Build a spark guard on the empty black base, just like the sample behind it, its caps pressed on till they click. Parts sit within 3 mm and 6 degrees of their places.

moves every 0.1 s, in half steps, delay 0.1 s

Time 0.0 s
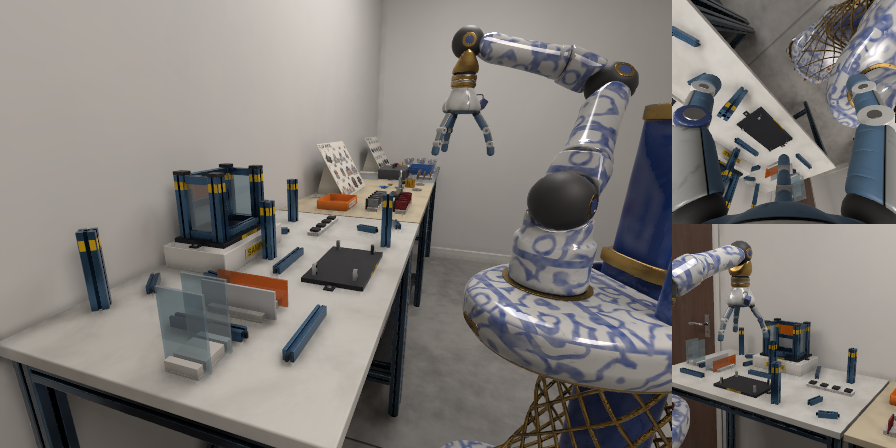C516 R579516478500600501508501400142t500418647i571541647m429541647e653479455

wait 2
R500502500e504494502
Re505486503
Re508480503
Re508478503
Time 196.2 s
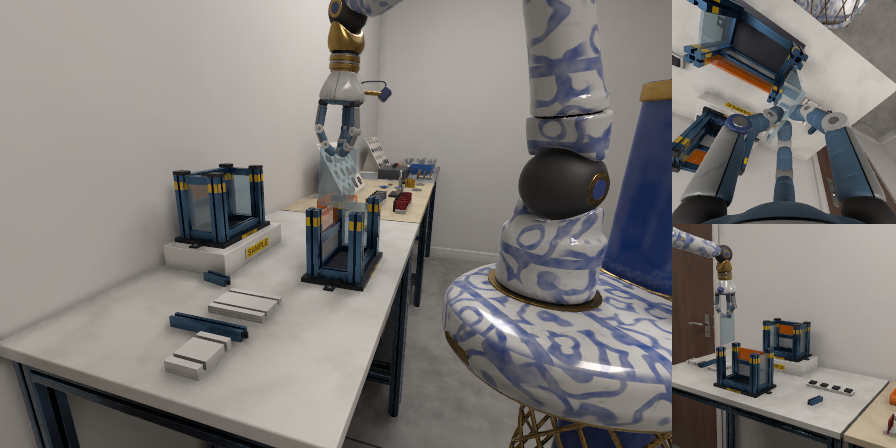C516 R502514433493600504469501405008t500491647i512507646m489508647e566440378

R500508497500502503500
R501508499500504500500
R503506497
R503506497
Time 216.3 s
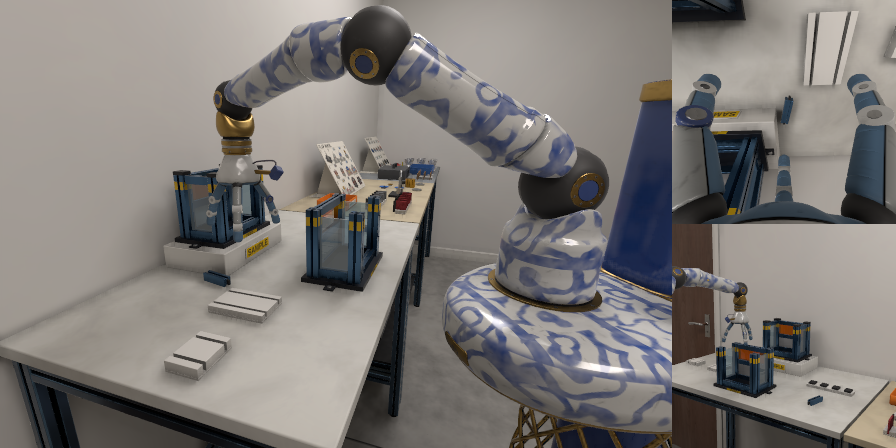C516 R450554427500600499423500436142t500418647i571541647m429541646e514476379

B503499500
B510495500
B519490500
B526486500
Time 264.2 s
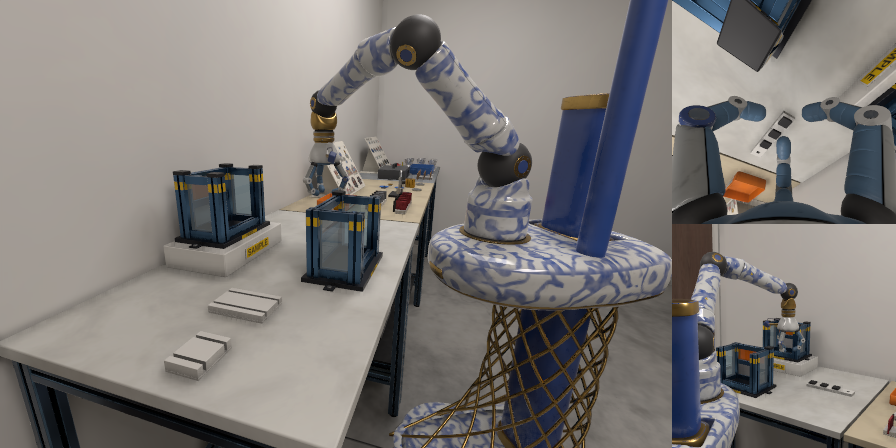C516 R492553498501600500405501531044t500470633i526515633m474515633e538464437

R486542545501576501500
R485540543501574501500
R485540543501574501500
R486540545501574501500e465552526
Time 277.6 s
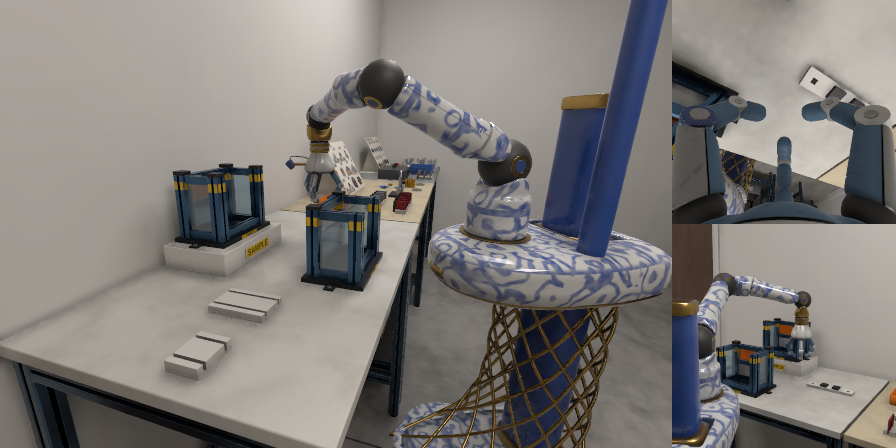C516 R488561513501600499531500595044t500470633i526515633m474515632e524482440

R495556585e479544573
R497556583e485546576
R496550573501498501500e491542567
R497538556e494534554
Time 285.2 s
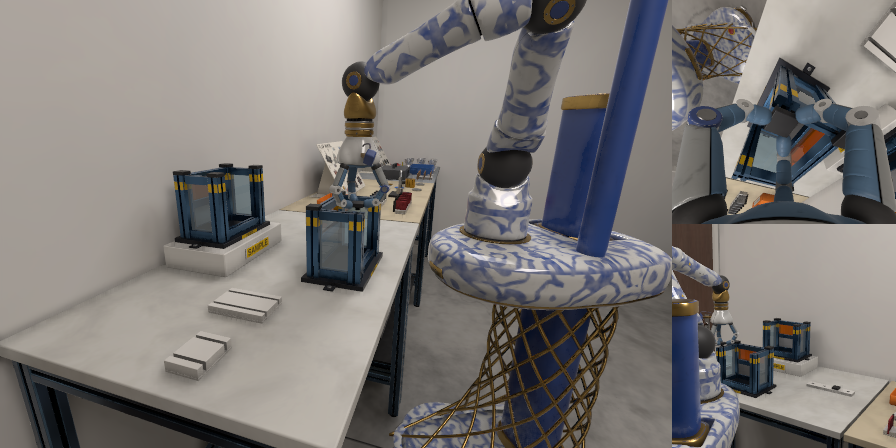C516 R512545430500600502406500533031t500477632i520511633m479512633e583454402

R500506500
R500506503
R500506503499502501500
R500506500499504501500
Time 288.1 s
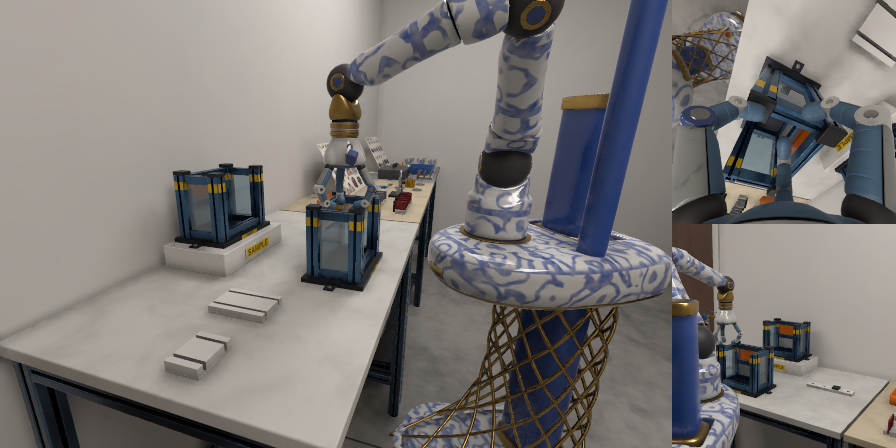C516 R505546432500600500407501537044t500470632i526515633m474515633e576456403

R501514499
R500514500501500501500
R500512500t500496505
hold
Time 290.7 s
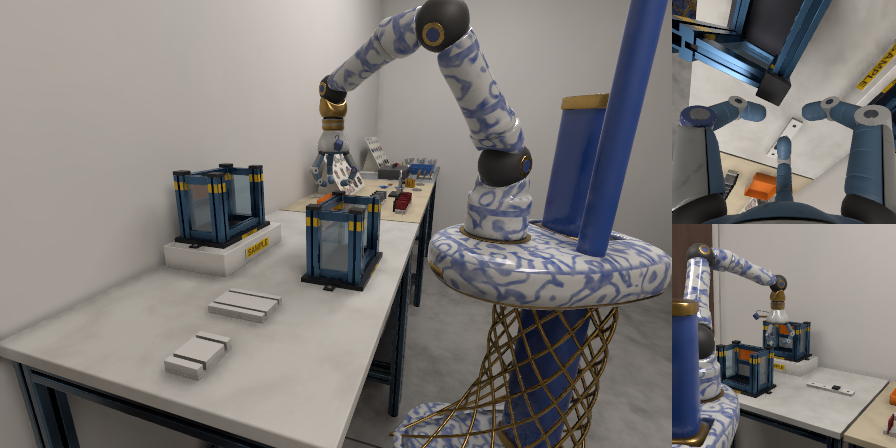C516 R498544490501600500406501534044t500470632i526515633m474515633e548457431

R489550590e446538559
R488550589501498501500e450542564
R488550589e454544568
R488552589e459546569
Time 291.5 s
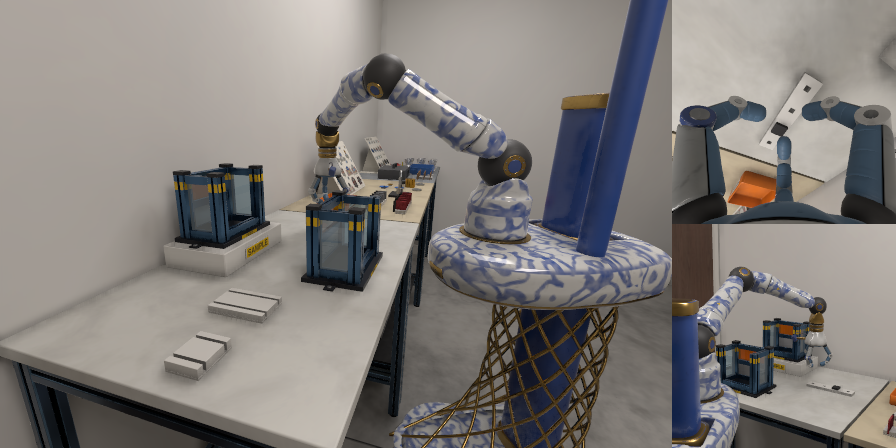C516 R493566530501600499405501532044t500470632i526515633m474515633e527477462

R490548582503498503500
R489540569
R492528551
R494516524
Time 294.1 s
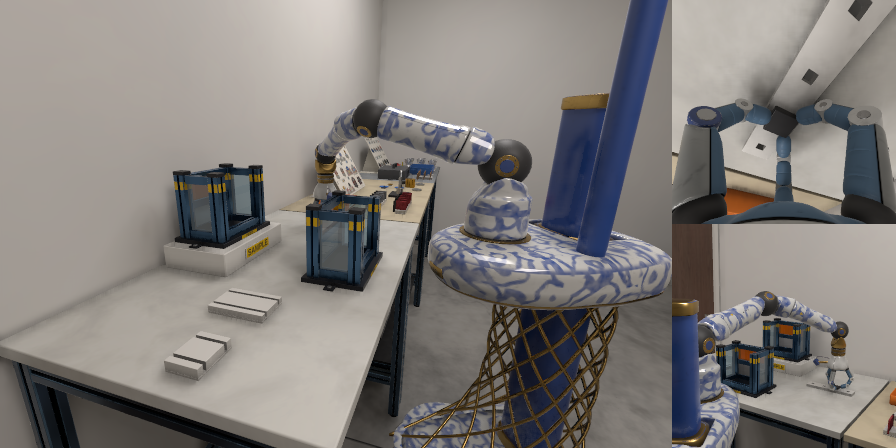C516 R491588551500600500405500531032t500476631i520512631m479512631e524498482

Rt500509495i489494493m512493493
Rt500510494i487492491m514492491
Rt500512493i485491490m516491489
R500498500t500513492i483490488m518490487
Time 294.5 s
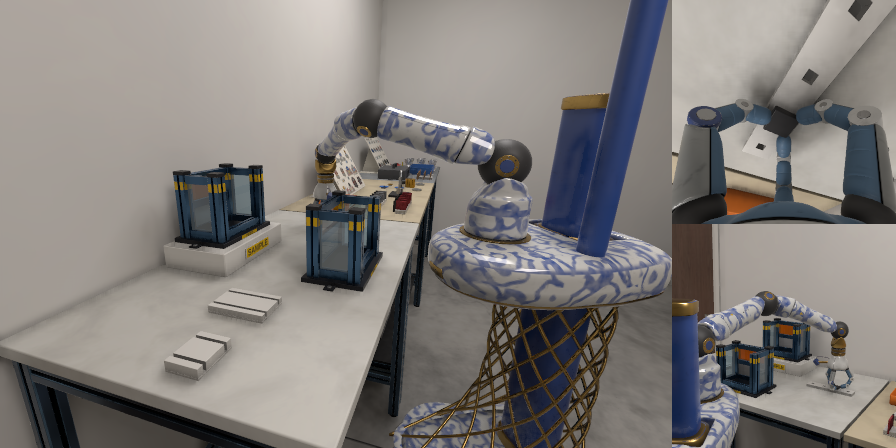C516 R491588551500600500405500531032t500476631i521512631m479512631e524498482

R500492500
R500484500t500512493i485491490m516491489
R500478500t500509496i489494494m512493493
R499474499
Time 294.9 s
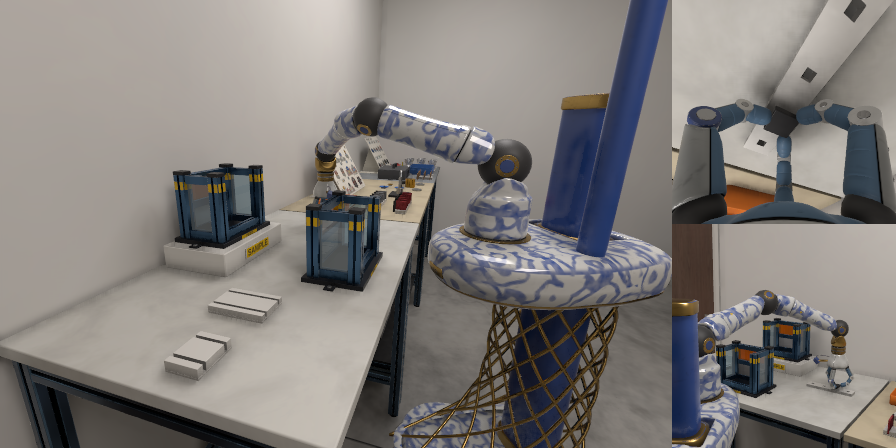C516 R491586551500600500405500531032t500477631i521512631m479512631e524497482

R502464493i489493493
R508452485
R520446463
R530446438t500509495i487493492m513492492
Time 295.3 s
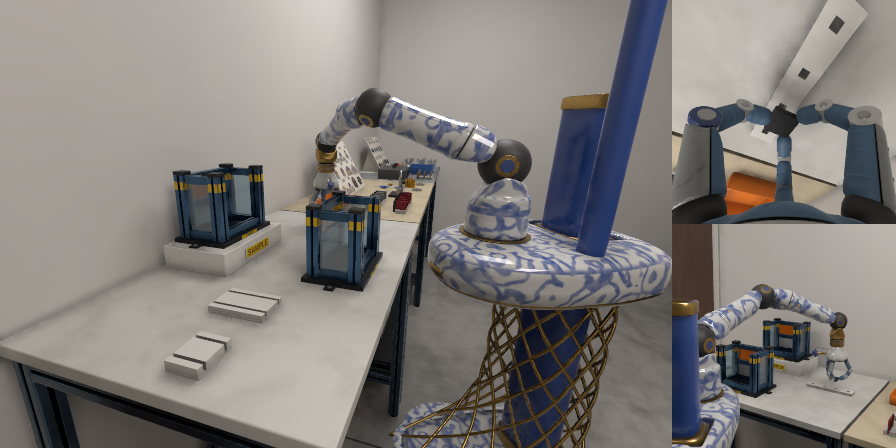C516 R492577549499600500405499531032t500477631i521512631m479512631e525491479

R535448425t500511493i485492490m515491490e513434424
R538448420t500512493i484491489m517489489
R538448420t500513492i483490488m518489487
R538446420
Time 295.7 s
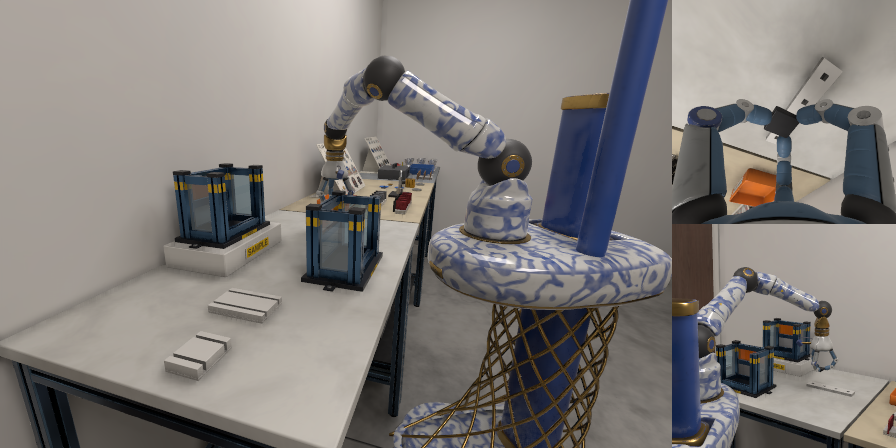C516 R500566532499600501405499531031t500477631i521512631m479512631e528476464

R540446419
R540448419e549448429
R538448420e553452431
R537448418497502497500e563452435
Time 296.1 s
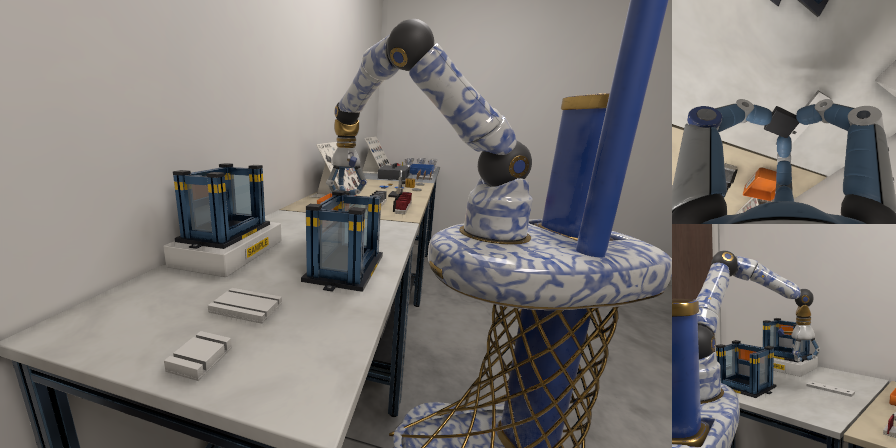C516 R508554515499600501405499530031t500477631i521512631m479512631e539462448

R540448419
R540446419
R538446420e586462447
R537450421e584472447
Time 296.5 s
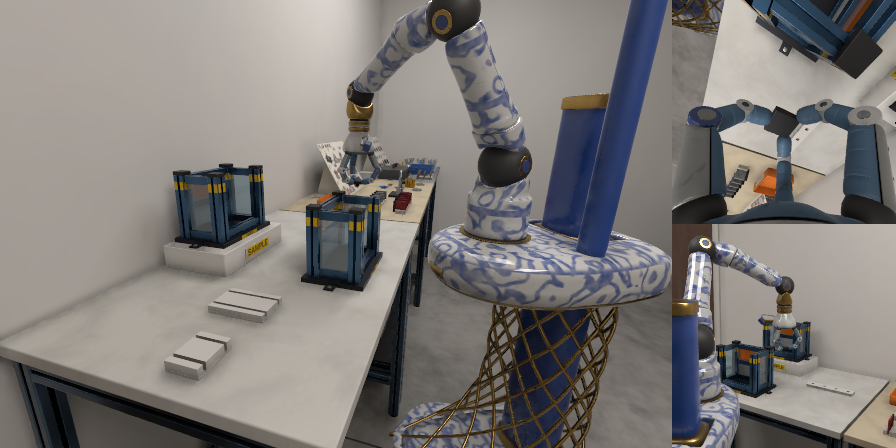C516 R517542497499600501405499531031t500477631i521512631m479512631e556451435

R534460424e574482447
R532474431
R527502441
R522528453
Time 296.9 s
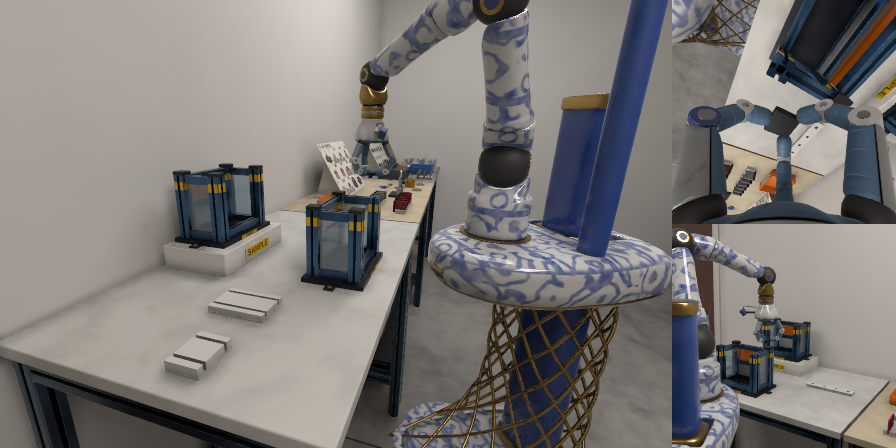C516 R524535481499600501405499531031t500477631i521512631m479512631e573446423

R514542471
R508542488t500511494i484491490m516490489
R502526496t500513492i482490488m518489487
hold
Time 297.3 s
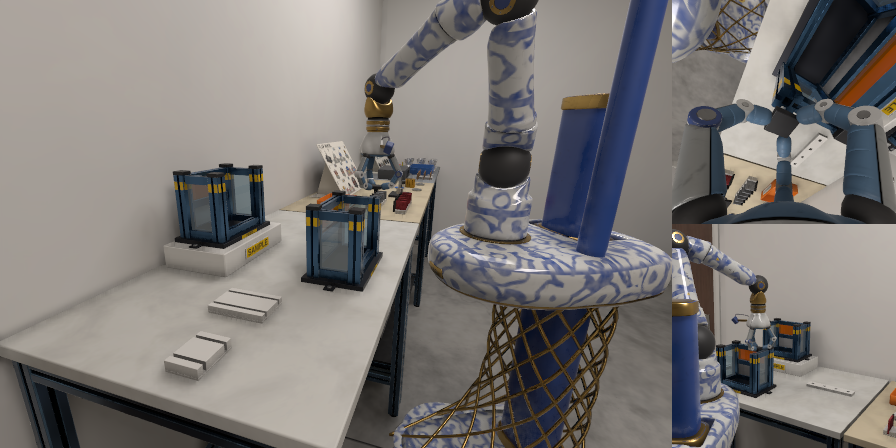C516 R527544476500600500405500531031t500477631i521512631m479512631e575447419

R500500500t500511494i484491490m516490489
Rt500508495i488494493m512492492
hold
hold
Rt500508496
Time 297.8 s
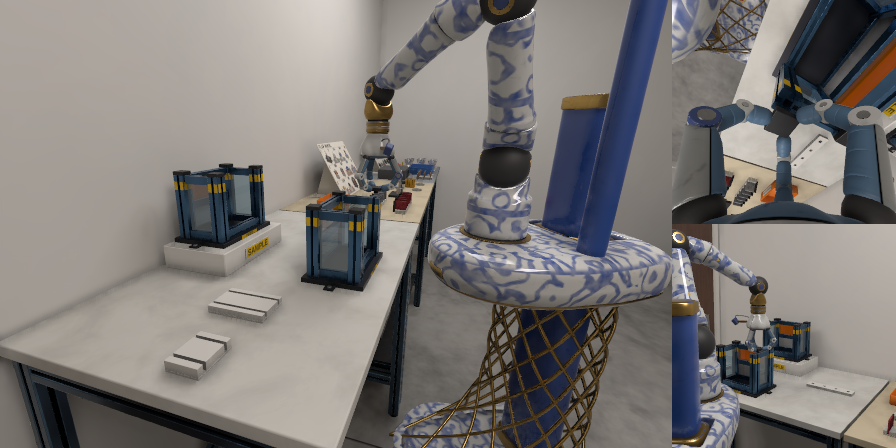C516 R527544476500600500405500531031t500477631i521512632m479512631e574447419

hold
hold
R498502486503502500500
R494506473
R495508480
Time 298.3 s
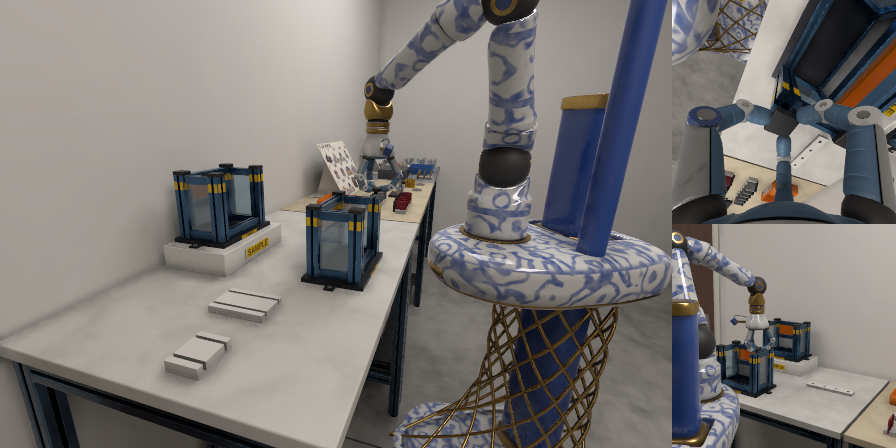C516 R527545474500600501405500532031t500477631i521512632m479512631e575448418

R499508496
R500506503
R499506501500502500500
R500508500
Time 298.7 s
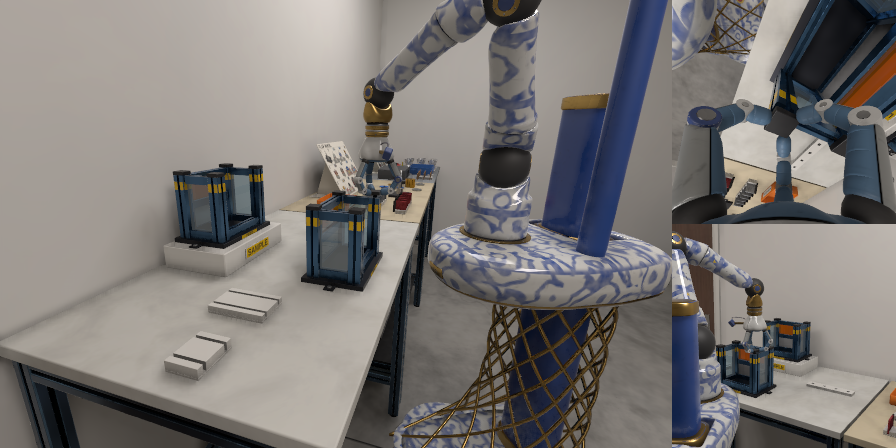C516 R526546472500600501405500532031t500477631i521512632m479512631e574448416

R500506500
R500502500
R500502500500502500500
hold
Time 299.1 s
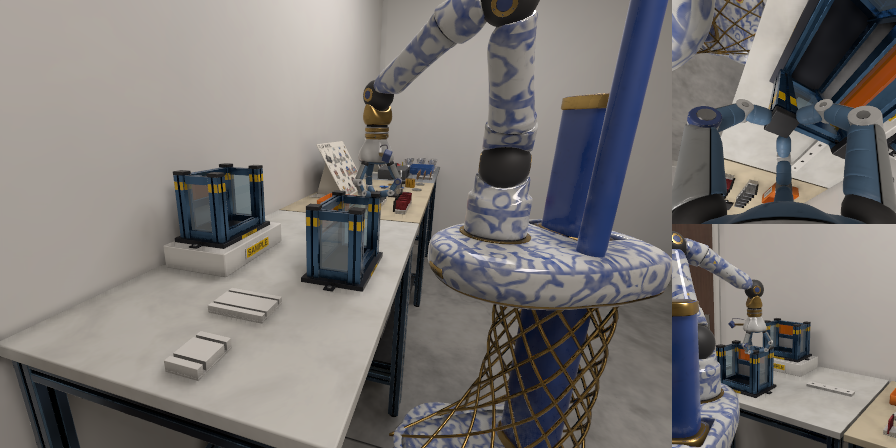C516 R526548472500600501406500533031t500477631i521512632m479512631e574449417

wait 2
Rt500504498i494497497m506496497
Rt500499500i499500500m501500500
Ri501500500m499500500
Rt500498500i502501500m498501500
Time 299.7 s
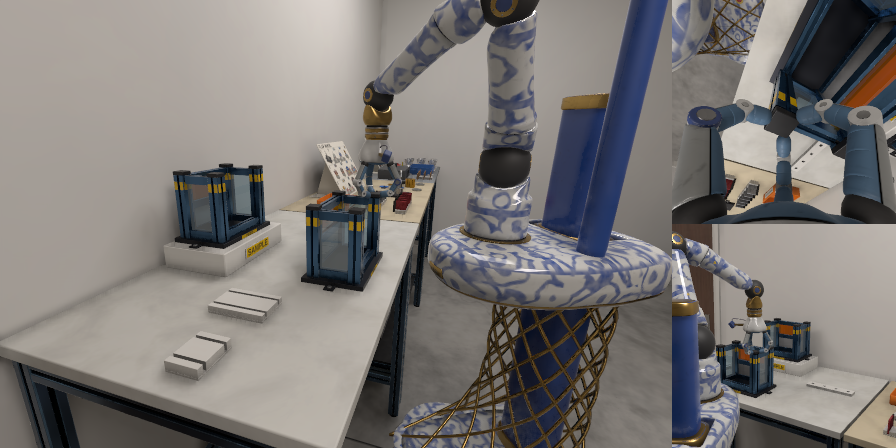C516 R526548472500600502406500534032t500476631i521512632m478512632e574449416

Rt500498500i502501500
Rt500497500i502502500m498502500
Rt500497500i503502500m498502500
Rt500497500
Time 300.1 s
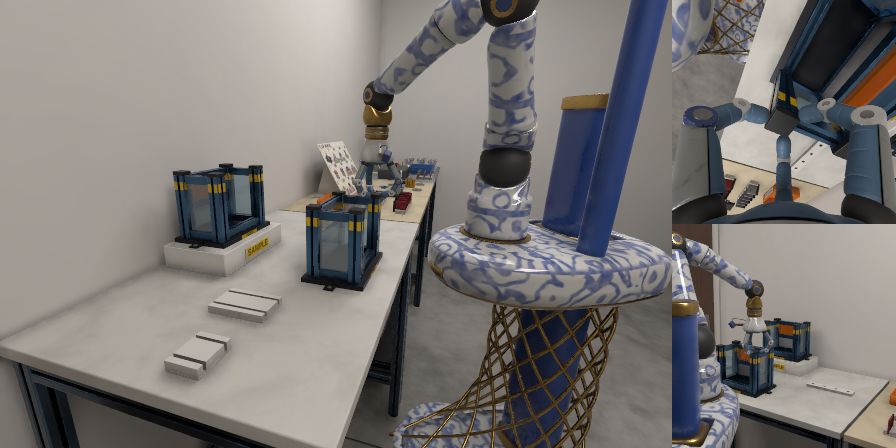C516 R526548472500600502406500534038t500473631i523513632m476513632e574449416

Rt500498501
Rt500498501m499500500
R500492500
R500478500i501500501m499500501
R490476504
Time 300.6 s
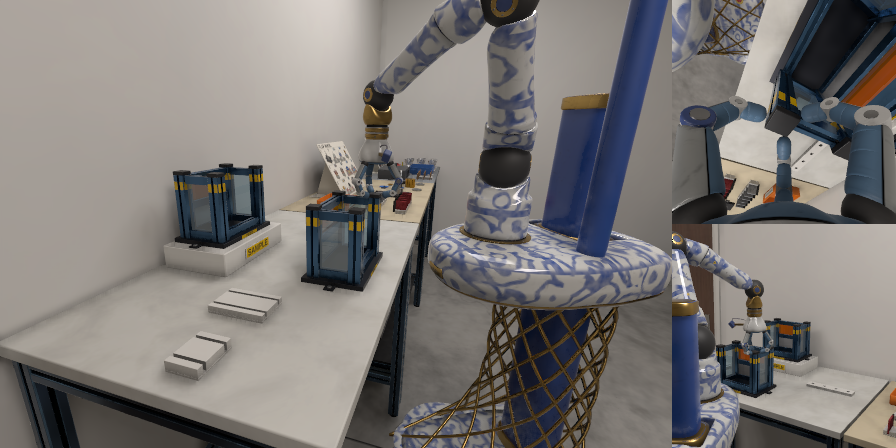C516 R526547472500600501406500534043t500470632i525515632m475514632e574449416

R473486508497500500500
R465498512
R472504511
R483506505
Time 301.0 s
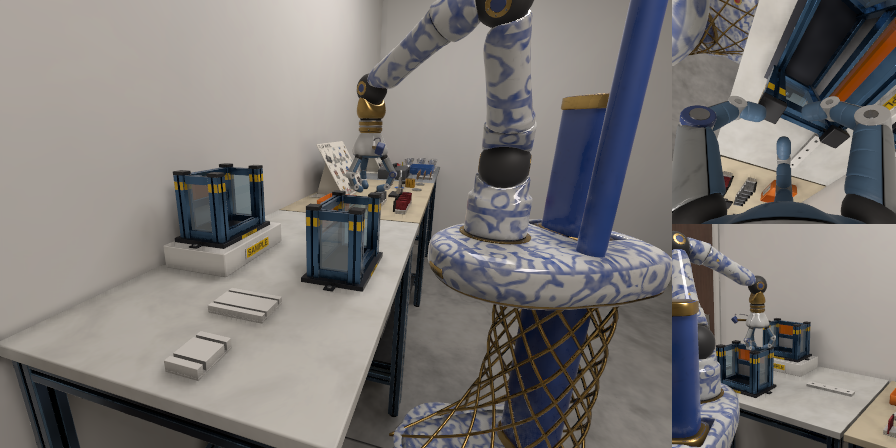C516 R521544474501600500406500534044t500470632i526515633m474515633e571448419

R493510501
R500514500
R503514500
R503514500
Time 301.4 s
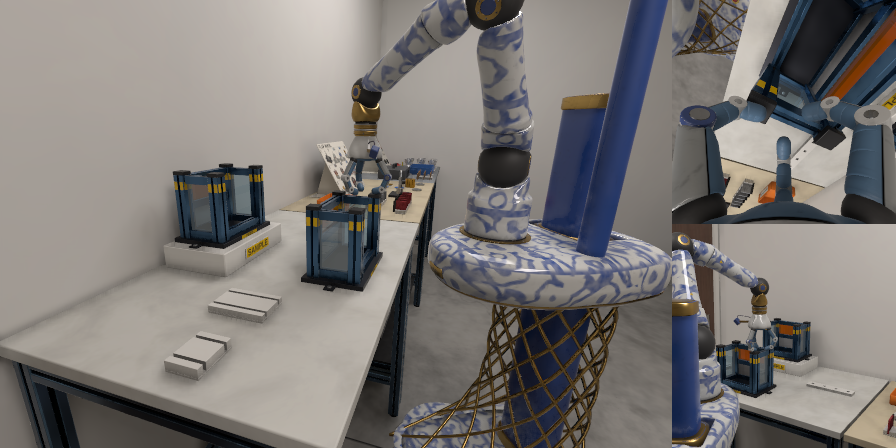C516 R519546474500600500406500534043t500471631i526515633m474515633e569449420

R501514499t500498503
hold
Rt500496506
Rt500495507
hold
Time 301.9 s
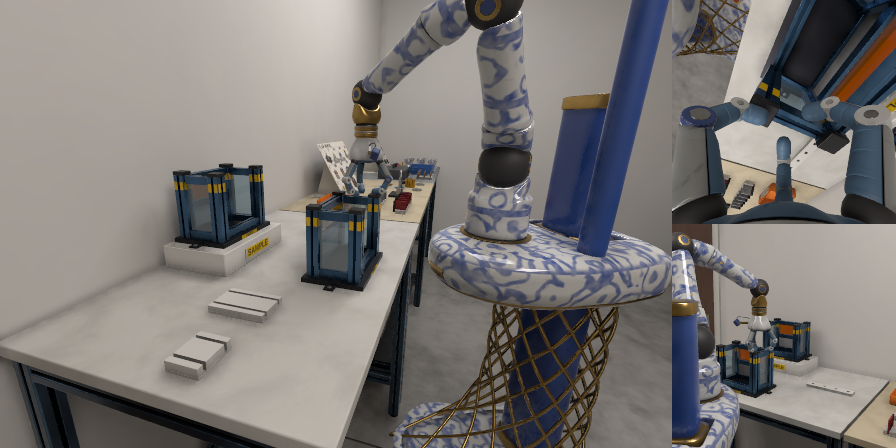C516 R520547474501600500406501534042t500473629i526515633m474515633e568449420

Rt500494508
R499506501t500493508
R496496501t500492508
R496488501t500492507
R499484501
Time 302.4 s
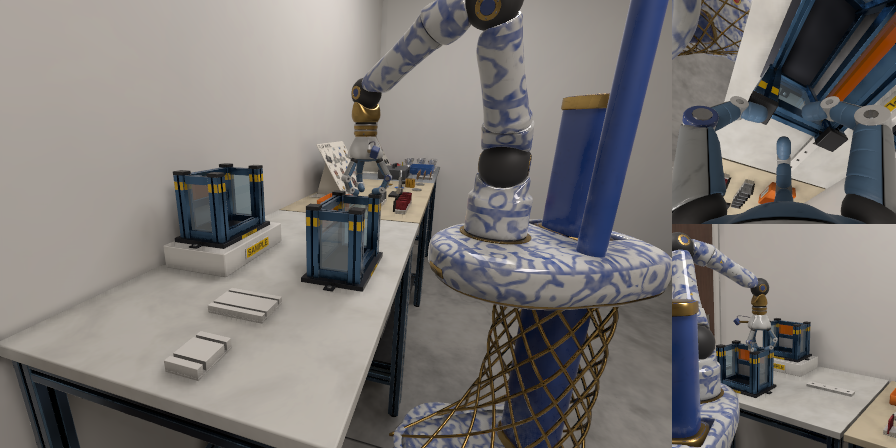C516 R519546474501600500406501534043t500471633i526515633m474515633e569449420

R500476500e510498493
R500464500t500502498e513498494
R500450500t500505496e519496494
R500436500t500505496e522494494
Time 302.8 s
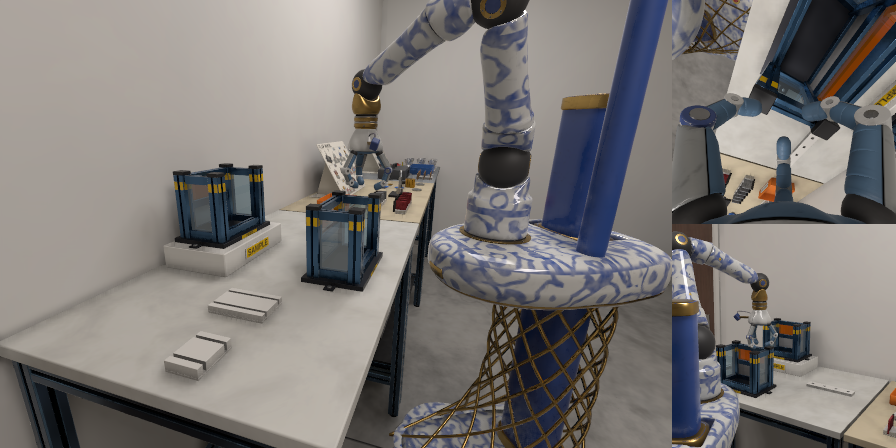C516 R519540474500600500406500534047t500465637i526515633m474515633e571448419

R500436500t500503497e517496495
R500442500e513498496
R501460501
R501482501
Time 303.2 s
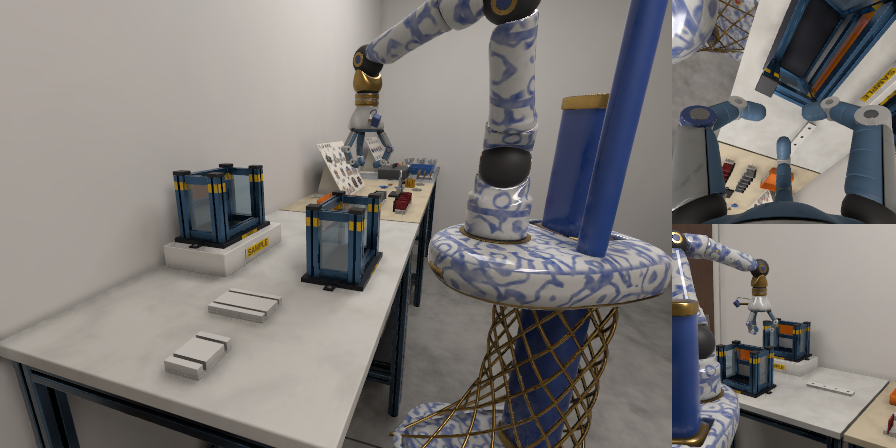C516 R519527474500600500406500534044t500470633i526515633m474515633e575448418

R500496500
hold
hold
hold
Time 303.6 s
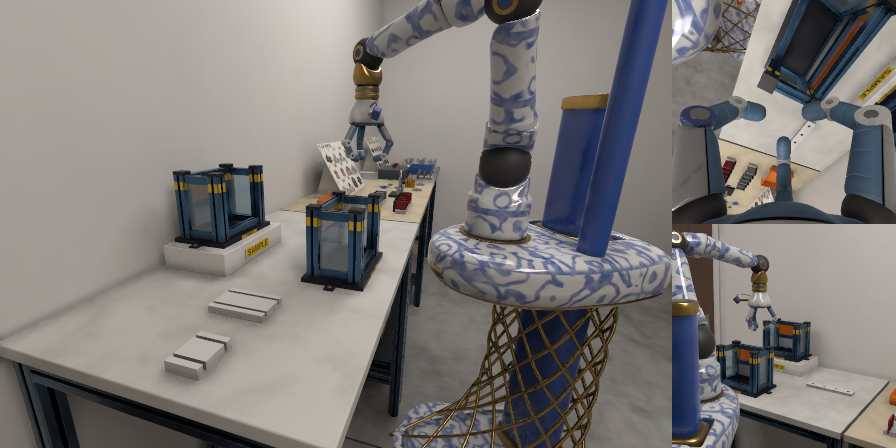C516 R519525474500600500406500534044t500470633i526515633m474515633e576447418

hold
hold
hold
hold
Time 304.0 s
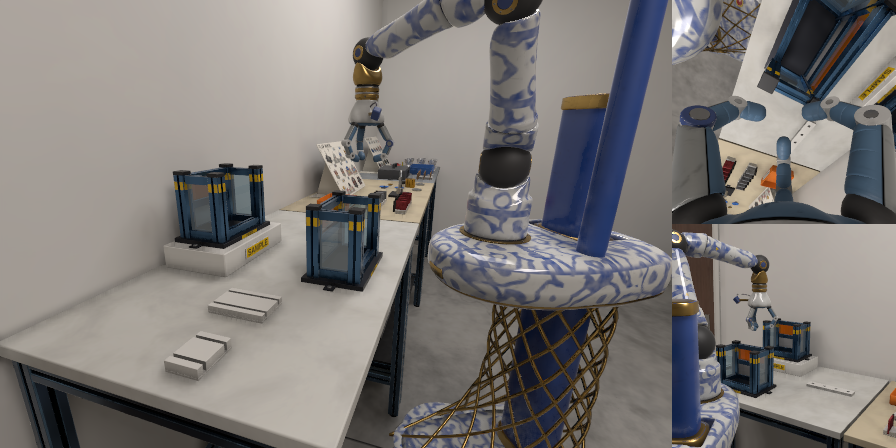C516 R519525474500600500406500534044t500470633i526515633m474515633e576447418

hold
hold
hold
hold
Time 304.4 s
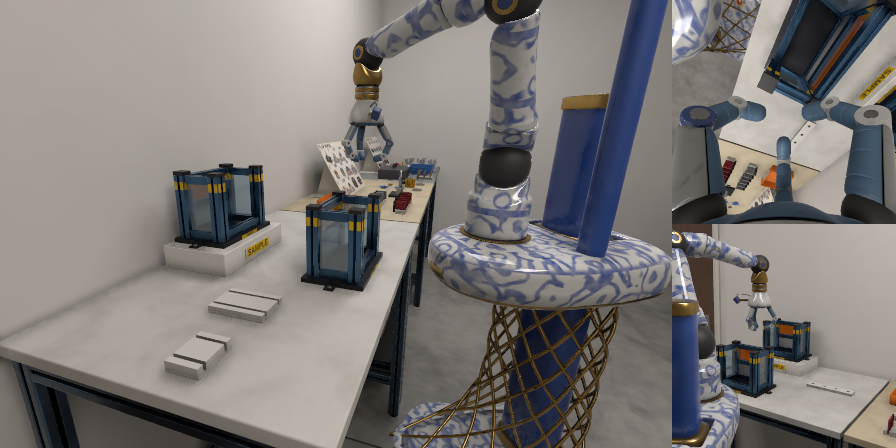C516 R519525474500600500406500534044t500470633i526515633m474515633e576447418

done
